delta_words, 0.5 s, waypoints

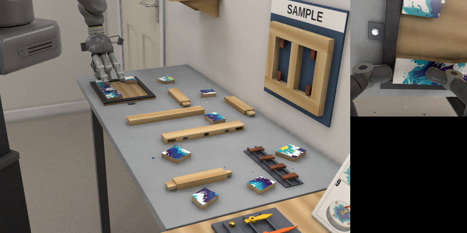R -272 511 1509, 10 99 -14, 47 -17 -86, 48, tips 0 -36 158, 30 126 155, 0 35 161, -30 126 156. Base. Camera 1355, 0 40 92, 100 0 0

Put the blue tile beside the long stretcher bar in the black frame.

R right 12 up 24 near 11 tipaway 1 open 1t500499500i500499501m500500499r500499501 B500500500
